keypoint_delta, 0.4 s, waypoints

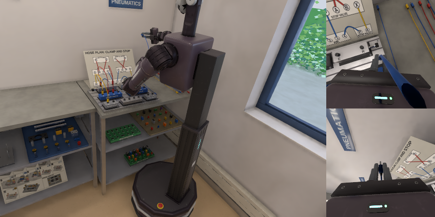R -106 343 1668, -90 12 41, 18 98 12, 13. L -65 654 1561, -17 81 57, 97 5 23, 11. Base. Camera 1612, 7 51 86, 99 -14 0

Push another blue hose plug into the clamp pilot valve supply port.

R422561459532590523533562503 L460477357475494503498496504 B500500500
